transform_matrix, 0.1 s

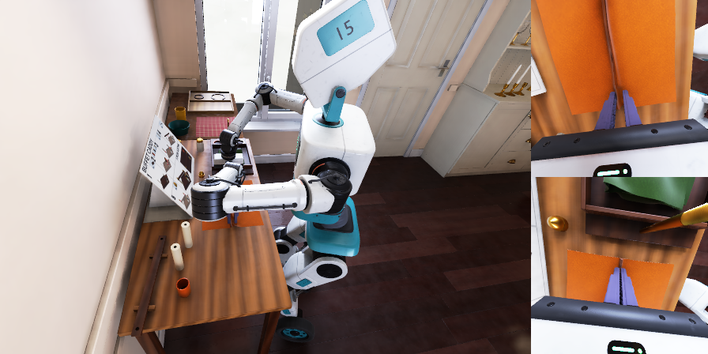R 428 -128 13, 0 0 -100, -95 -32 0, 2. L 355 80 13, 0 -1 -100, -94 -33 0, 16. Base. Camera 182 759 837, 6 -77 -64, -98 -15 9
right matrix: 0.324 -0.946 0.003 0.428 -0.946 -0.324 -0.002 -0.128 0.003 -0.003 -1.000 0.013; gripper: 0.002
left matrix: 0.334 -0.943 0.004 0.355 -0.943 -0.334 -0.006 0.080 0.007 -0.002 -1.000 0.013; gripper: 0.016
base: 0.000 0.000 0.000

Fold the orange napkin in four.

right matrix: 0.323 -0.946 -0.005 0.427 -0.946 -0.323 -0.001 -0.129 0.000 0.005 -1.000 0.011; gripper: 0.000
left matrix: 0.334 -0.943 0.001 0.355 -0.943 -0.334 0.004 0.081 -0.003 -0.002 -1.000 0.010; gripper: 0.008
